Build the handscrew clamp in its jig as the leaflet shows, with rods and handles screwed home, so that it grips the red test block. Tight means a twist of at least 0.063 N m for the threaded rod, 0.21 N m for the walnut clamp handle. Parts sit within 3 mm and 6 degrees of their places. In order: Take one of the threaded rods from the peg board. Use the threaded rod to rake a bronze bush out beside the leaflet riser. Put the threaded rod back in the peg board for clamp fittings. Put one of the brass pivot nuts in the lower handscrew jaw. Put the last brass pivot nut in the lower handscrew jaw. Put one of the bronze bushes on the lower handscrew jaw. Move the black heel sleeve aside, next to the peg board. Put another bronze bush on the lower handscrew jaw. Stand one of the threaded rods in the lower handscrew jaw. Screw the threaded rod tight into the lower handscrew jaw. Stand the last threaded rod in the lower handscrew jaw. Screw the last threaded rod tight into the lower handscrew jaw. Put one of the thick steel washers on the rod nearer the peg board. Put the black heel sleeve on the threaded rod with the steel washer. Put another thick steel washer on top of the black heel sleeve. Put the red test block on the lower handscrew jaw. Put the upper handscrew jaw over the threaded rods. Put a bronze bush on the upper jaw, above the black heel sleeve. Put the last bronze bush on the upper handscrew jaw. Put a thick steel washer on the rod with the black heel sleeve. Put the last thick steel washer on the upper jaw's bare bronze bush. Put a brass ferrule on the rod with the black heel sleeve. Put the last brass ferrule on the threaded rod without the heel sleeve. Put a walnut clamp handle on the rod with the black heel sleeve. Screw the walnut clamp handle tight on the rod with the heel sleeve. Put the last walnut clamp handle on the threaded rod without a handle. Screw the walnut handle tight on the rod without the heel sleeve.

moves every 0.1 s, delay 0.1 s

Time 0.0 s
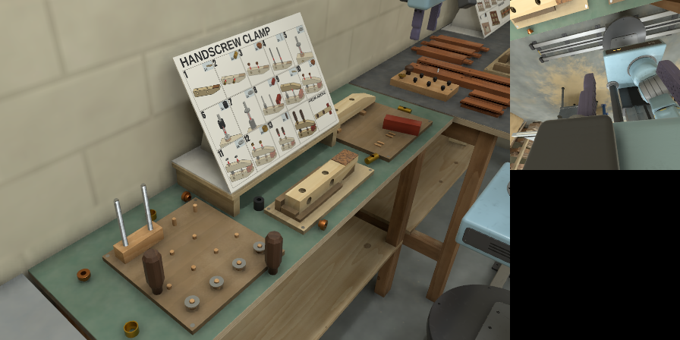C535 R586581484500600500566500575072e668532474

hold
B500502500
B500508500
B500516500
B500524500
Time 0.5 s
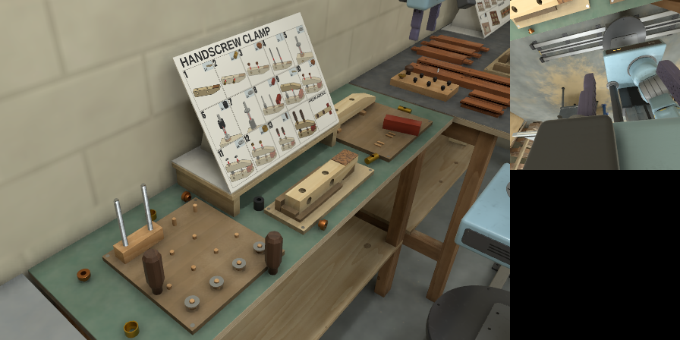C535 R584581482500600500566500575072e666532472

B500532500
B500538500
B500545500
B500551500
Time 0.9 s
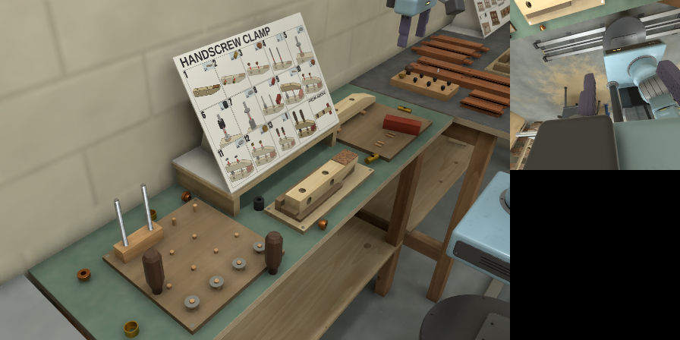C535 R575581471500600500566500575072e659532463

B500555500
B500560499
B500564499
B500566500
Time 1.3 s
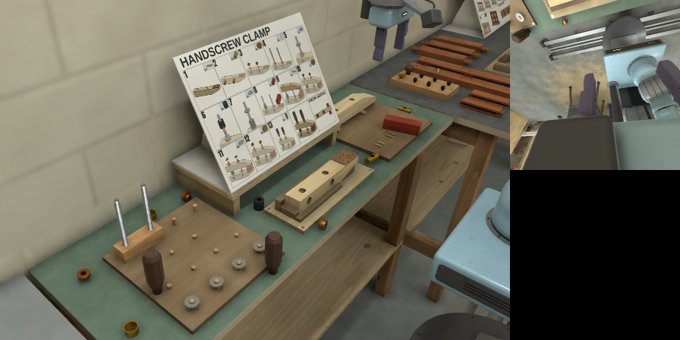C535 R558581452500600500566500575072e643532445

B500567500
B500567500
B500568500
B500566500
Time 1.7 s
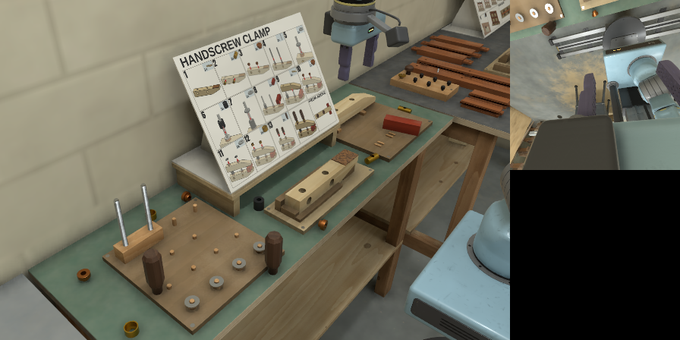C535 R536581427500600500566500575072e618532417

B500564499
B500561499
B500558500
B500552500
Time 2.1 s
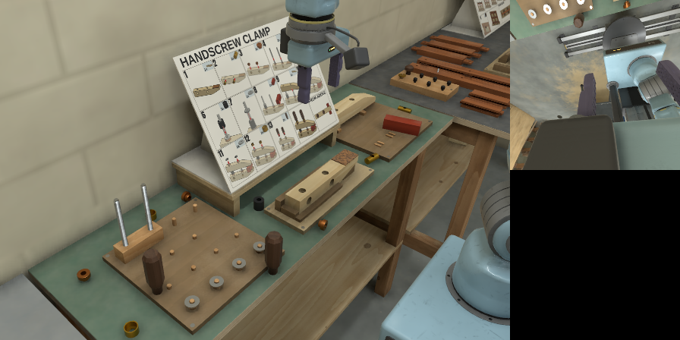C535 R520581409500600500566500575072e604532402

B500546500
B500541500
B500535500
B500527500
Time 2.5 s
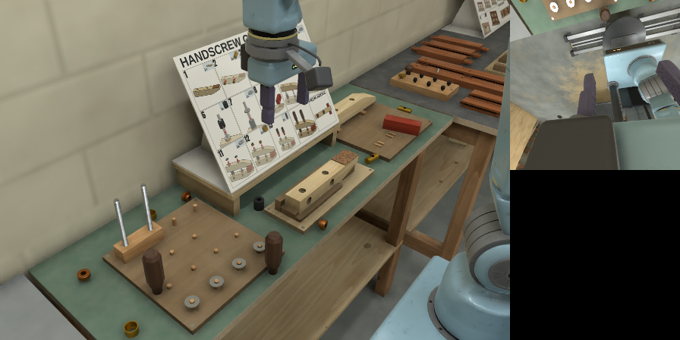C535 R507581394500600500566500575072e590532386

B500518500
B500511500
hold
hold
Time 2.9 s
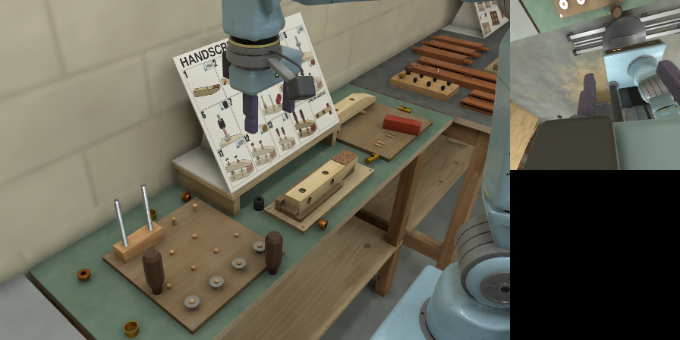C535 R502581389500600500566500575072e584532379

hold
hold
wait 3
R500501501
R499502502499499501500
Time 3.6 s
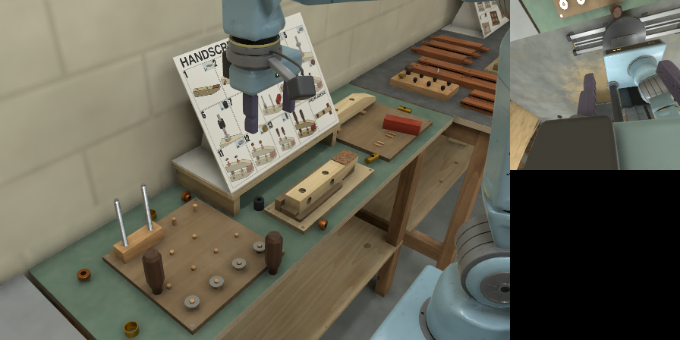C535 R502581389500600500566500575072e584532379

R498504504498497501500
R497505505497496502500
R496507507496495503500
R496509509495494503500
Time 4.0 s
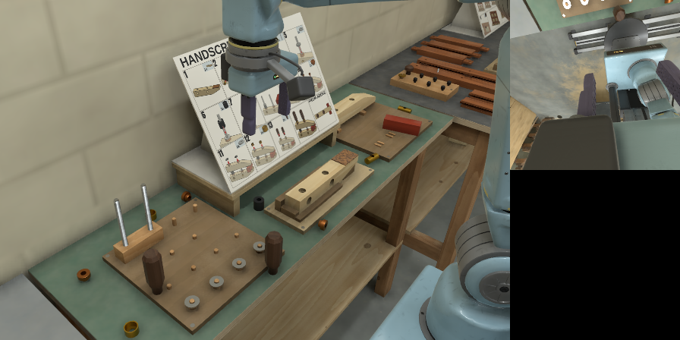C535 R501583391497600497562504578072e584532379

R495510511495493504500
R495511513494493506500
R495512515494493508500
R493512517494493509500
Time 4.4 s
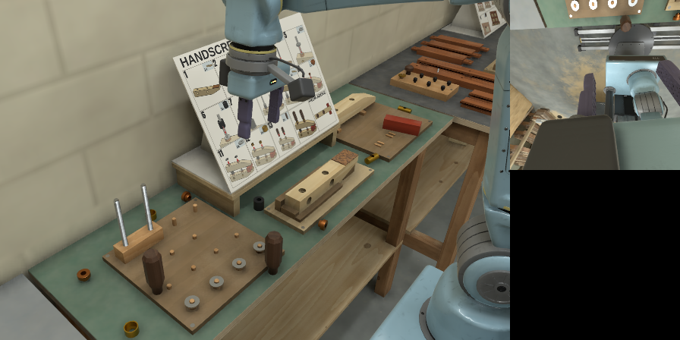C535 R499589397489598486551517584072e584532381

R493512519495493510500
R493512523496494512500
R494512525497495513500e502500510
R494512529498496514500e502501512
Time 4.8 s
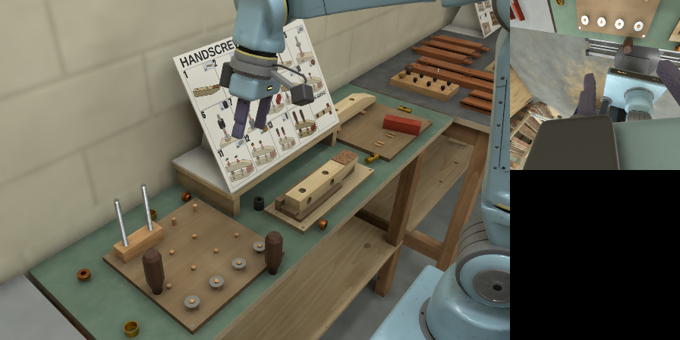C535 R496593405477595479540529587072e583532383

R495512535499497516500
R497511537501498516500
R499510537503500516500
R502510541505502515500
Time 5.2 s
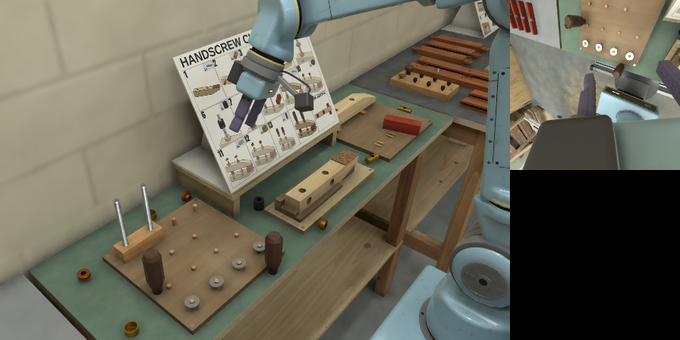C535 R495598420457587478528537588072e584532388

R506510544507504514500
R509510545509505513500e507500510
R513510546510507511500
R517510548511508510500
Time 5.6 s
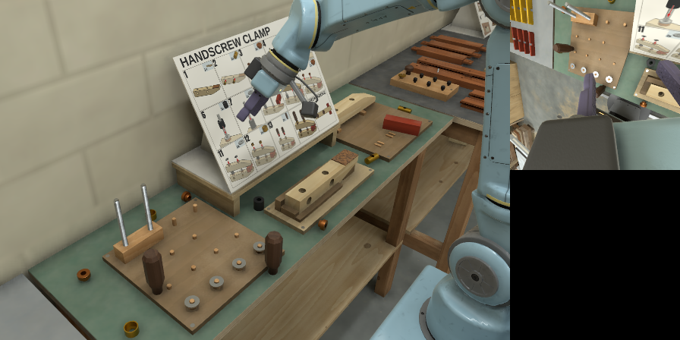C535 R498602439439579489526533591072e585533392

R521511546511509507500
R523510542511509505500
R525510539510509503500
R527510537510509501500e508501507
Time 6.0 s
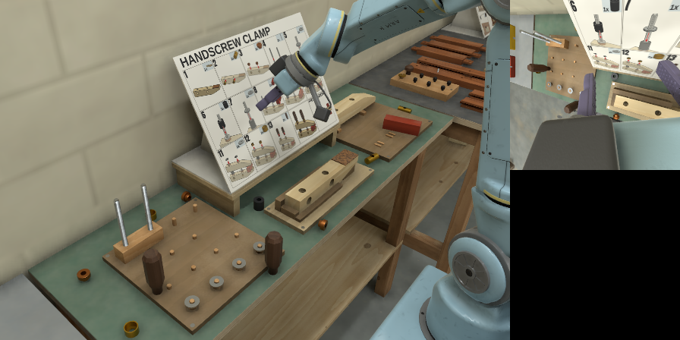C535 R508607459431572511536520591072e587533395

R527510532509509500500e509500507
R528509529508509499500
R525509524507507498500
R523508520506506498500
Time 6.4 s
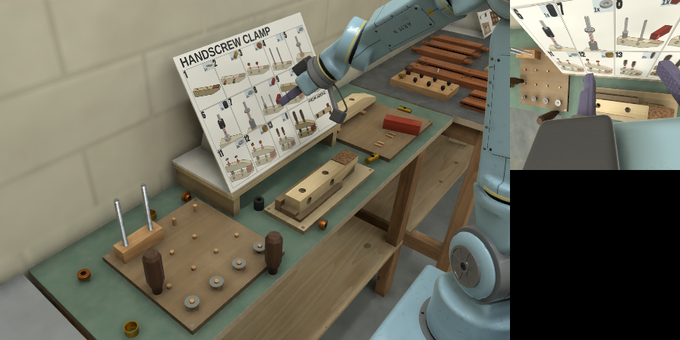C535 R521612474435570530548507587072e591533398

R520507516505506498500
R516505512504505498500
R511504508502503499500
R507503505501502499500
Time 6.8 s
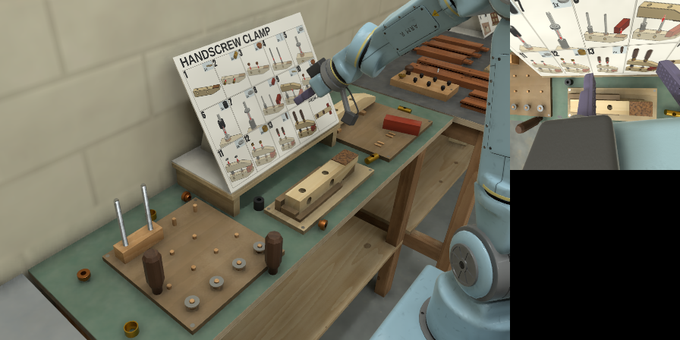C535 R528614479439569538554501584072e592533399

R503501502
hold
hold
hold
R500503500e502503501
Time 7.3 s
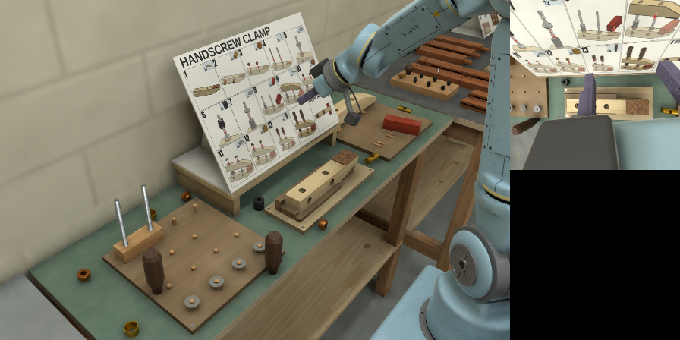C535 R529614480440570539555500584072e592533399

R500509500e502509501
R500516500e501516500
R499521499e500520500
R500526500e500522503
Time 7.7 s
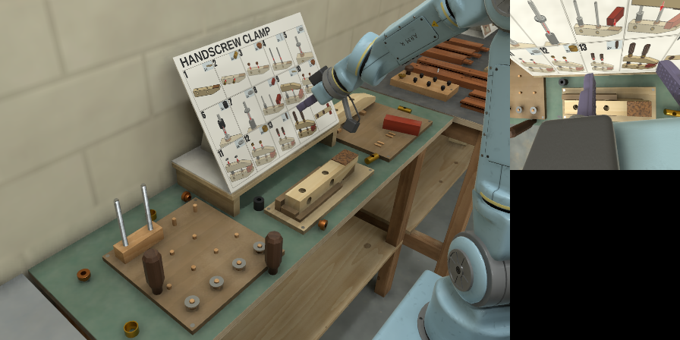C535 R529620480440570539555500584072e592537399

R501525500e500521503
R501521500e500520501
R500519500e500520500
R500520500e500520500
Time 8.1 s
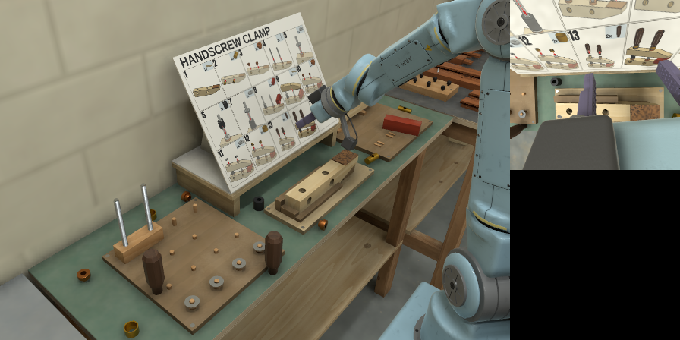C535 R529630480440570539555500584072e592546400

R500520500e500520500
R500519500e500520499
R500520500e500520499
R500519500e500520499
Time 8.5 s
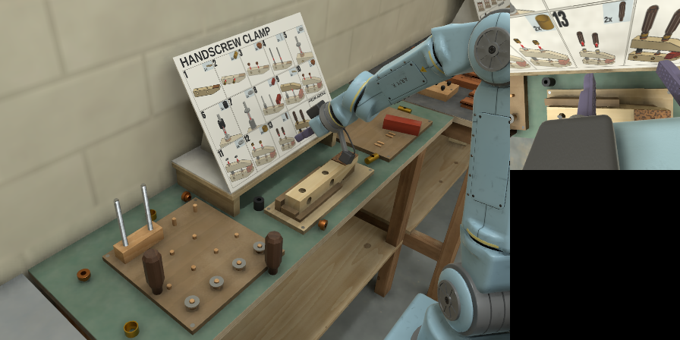C535 R529640480440570539555500584072e592557400

R500519500e500520499
R500516500e500520497
R500510500e500516496
hold
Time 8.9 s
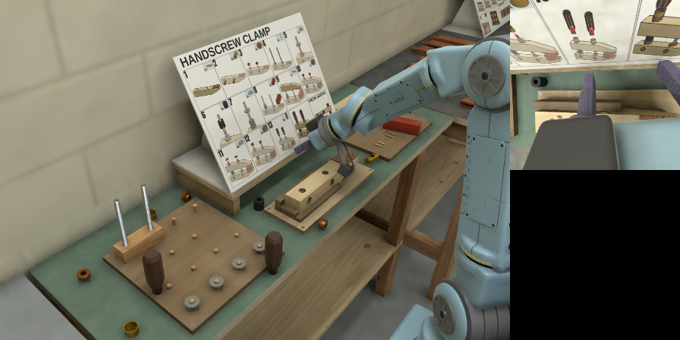C535 R529647480440570539555500584072e592564400

hold
hold
hold
R500501500
R498502496499500499463
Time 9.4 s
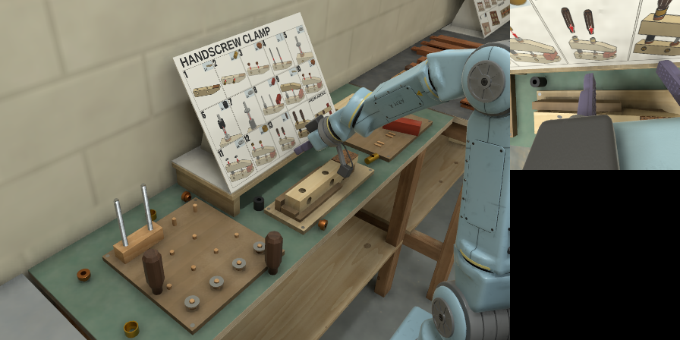C535 R529647480440570539555500584072e592566399

R493505485497501495500
R489507477495503492500
R488507475494503492500
R487507476494503492500
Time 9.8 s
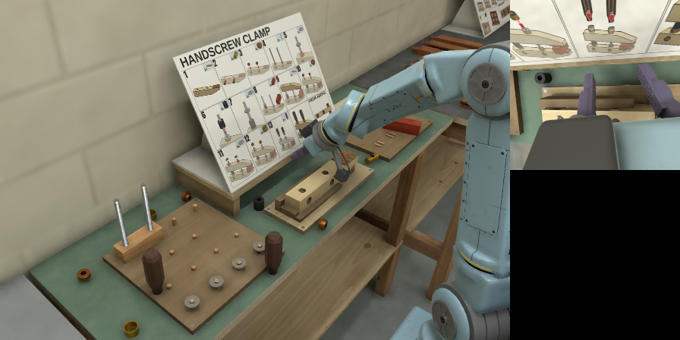C535 R526649474446575537557500582044e591565396

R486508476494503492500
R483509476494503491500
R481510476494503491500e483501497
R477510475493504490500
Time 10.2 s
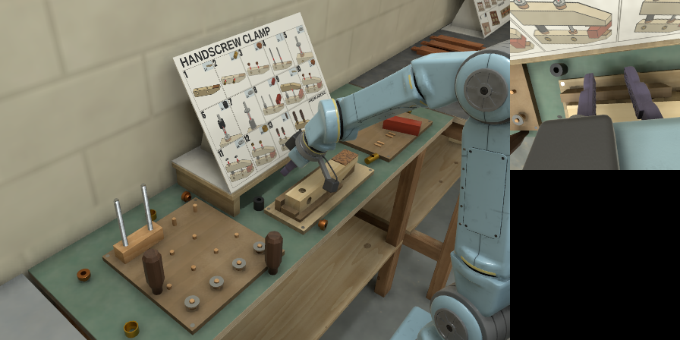C535 R519653462458585531561500580035e585565393

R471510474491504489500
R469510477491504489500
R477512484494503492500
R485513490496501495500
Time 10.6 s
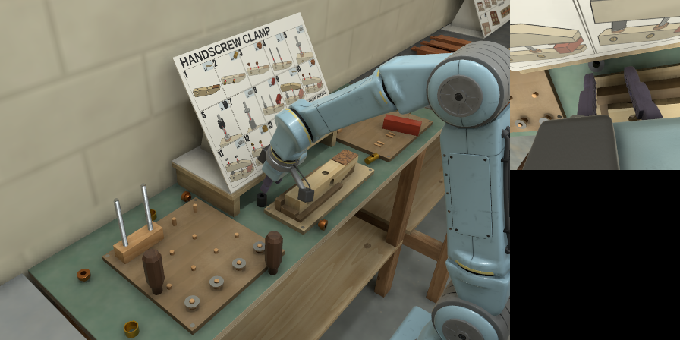C535 R507657452474594523565500576035e574568395

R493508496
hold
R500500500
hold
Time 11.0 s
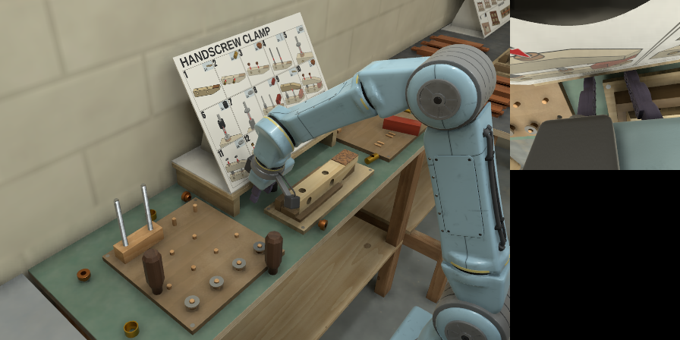C535 R504660450477595520565500576035e571569396

hold
R500491491494513495489
R500482483488526491500
R497479480486530490500
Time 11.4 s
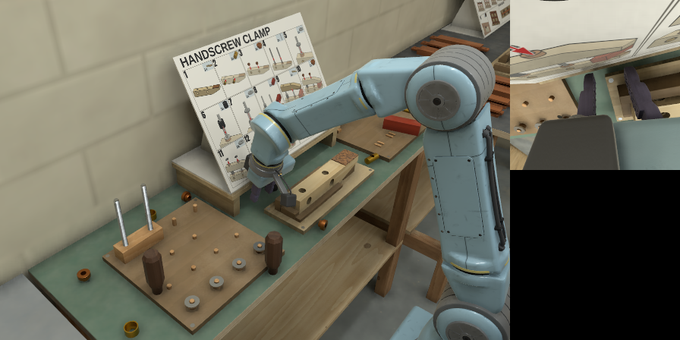C535 R504657448484597517575501566035e571569396

R494480482484530491500
R489479483482530494500
R486479485481529498500
R483479486481530500500
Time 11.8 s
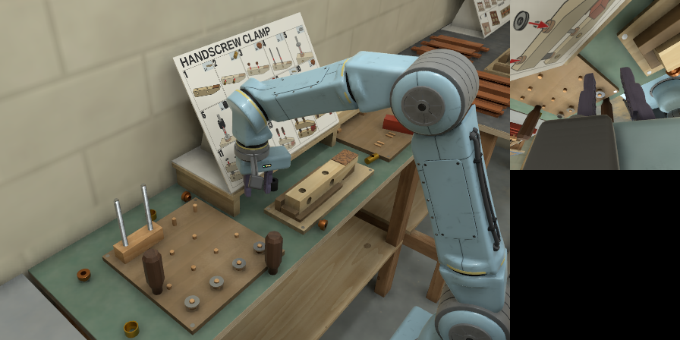C535 R500648440497600496597504525025e566570396

R480479487481530500500
R478479488481530500500
R476480489481530501500
R474482490481530503500
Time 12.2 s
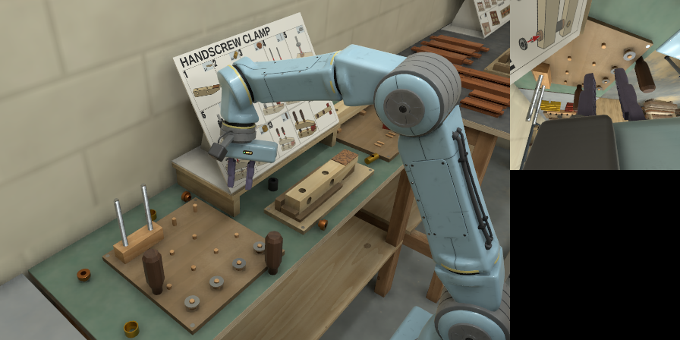C535 R492639434489595472598505478024e561573399

R472484491482530505500
R470485491485529510500
R469486492488529513500
R469487492488530515500
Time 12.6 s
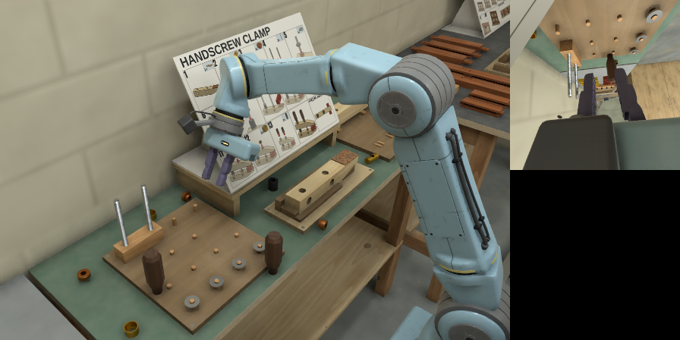C535 R479632430463584460578504437024e560574400

R469489494488530515500
R469489494489530515500
R468491495489530515500
R470495496491525512500
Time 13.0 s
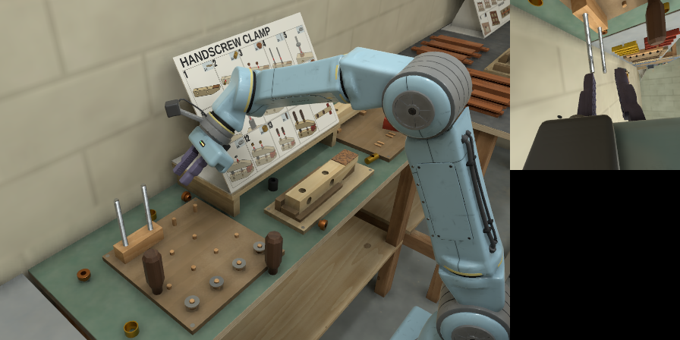C535 R465627428431566471542504409024e563571395

R473501496494519508500
R484503497497510505500
hold
R500499501
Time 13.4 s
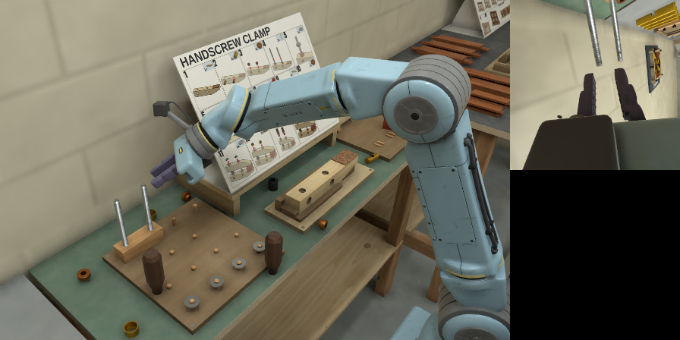C535 R456627426419556483520500402024e562571392

R500500500500500500500
R498502500
R490507498
R483511495
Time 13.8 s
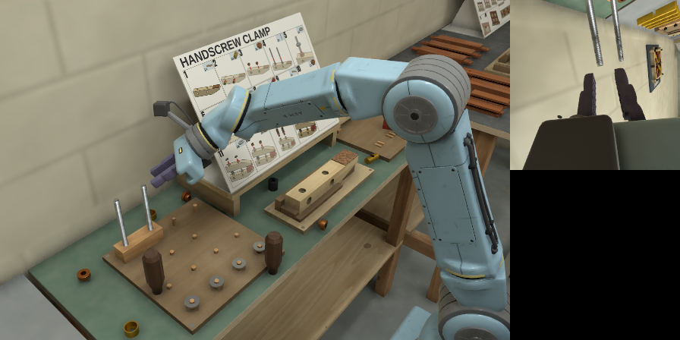C535 R454628426419556483520500402024e561572392

R485510495500500499500
R491505498
R497502498
R499501497
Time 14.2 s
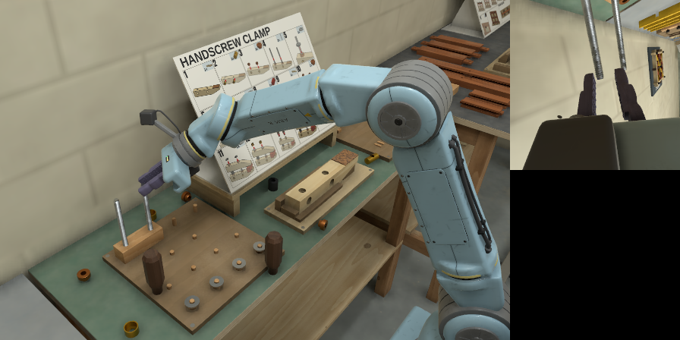C535 R450631425419556483520500402024e557573393

R500500498
hold
R500500500500500500476
hold
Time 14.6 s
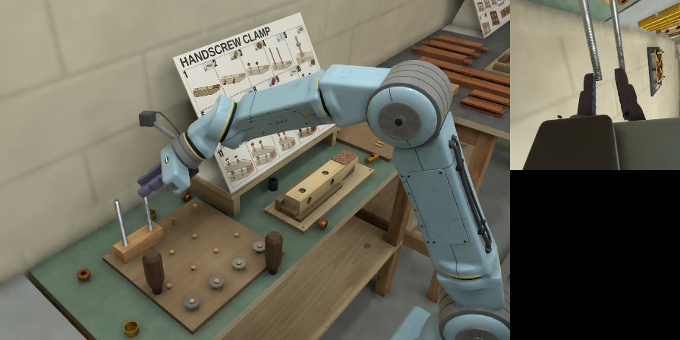C535 R450631424419556483520500402024e557573392

hold
hold
hold
hold
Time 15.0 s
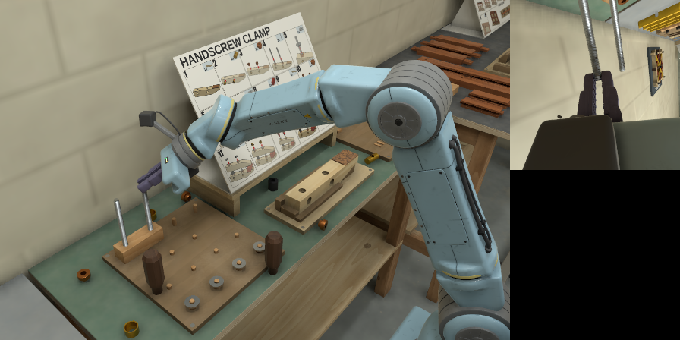C535 R449631424419556483520500402008e557573392

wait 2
R500487500
R501475500
R509475499503499496500
R519485500506499490500
